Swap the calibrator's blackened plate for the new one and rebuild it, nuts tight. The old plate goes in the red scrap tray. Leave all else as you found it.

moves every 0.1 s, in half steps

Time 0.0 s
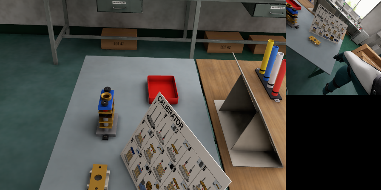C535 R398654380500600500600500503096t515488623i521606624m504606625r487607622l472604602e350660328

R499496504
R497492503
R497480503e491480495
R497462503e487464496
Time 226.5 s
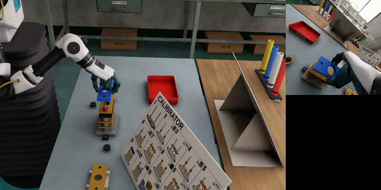C535 R468673503500600500600500499046t515516624i524577625m506577625r490543555l478542551e376665489

hold
hold
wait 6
R487496506
R475494512
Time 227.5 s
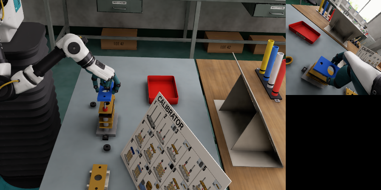C535 R468673504500600500600500499046t515516624i524577625m506577625r490543555l478542551e376665489

R452494521
R435496527
R424514531
R422534532
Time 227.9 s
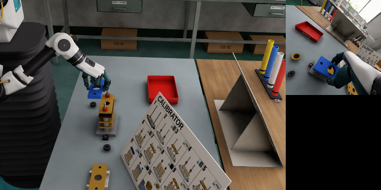C535 R457674508501600500600499499046t515516624i524577625m506577625r490543555l478542551e366665486

R430560526501500502500
R444576518
R453586514t503529493
R459588511
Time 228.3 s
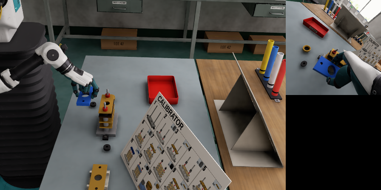C535 R445688512500600500600500499046t515516624i524577625m506577625r490543555l478542551e349669492

R466590508
R476590505
R488586504
R497576504
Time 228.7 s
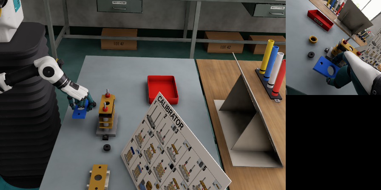C535 R440706512500600500600500499046t515516624i524577625m506577625r490543555l478542551e338672502

R502554504
R499534503
R499520503
R499516503
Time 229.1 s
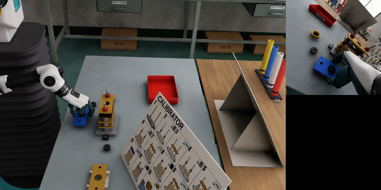C535 R440715513500600500600500499046t515516624i524577625m506577625r490543555l478542551e336674507

R499512503
R501508502
R501504502
hold
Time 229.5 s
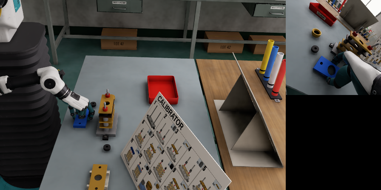C535 R439717513500600500600500499046t515516624i524577625m506577625r490543555l478542551e336674508

R501498502
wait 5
R502498499
hold
hold
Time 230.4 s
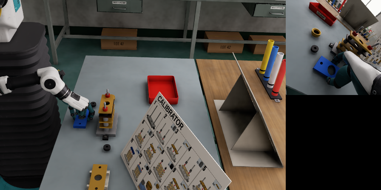C535 R440717512500600500600500499047t516516624i524577625m506577625r490543555l478542551e336674507

hold
Rt502523495i499489498m499489497
Rt500508499i500496499m500496499
Rt500499500i500501500m500501500
Rt500497500i500503500m500503500
Rt500495500i500505500m500505500
Rt500487500i500513500m500514500r500498504l500498504
Rt500490500i499510500m500510500l500499503
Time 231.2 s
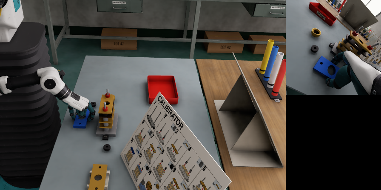C535 R440717512500600500600500499060t516509625i524584625m506584625r490543556l478542551e336674507

Rt500494500m500506500r500498507l501498506
Rr500500504l501500503
Rt500501500r500500502l500500503
Ri500499500r500500502l500500502
hold
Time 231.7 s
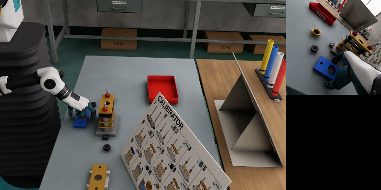C535 R440717512500600500600500499071t515504625i523590625m506590625r490541563l478540558e336674507

Rr500500502
Rr500500502l500500501
R502494504
R500484504
R500464504r500499501l501499501
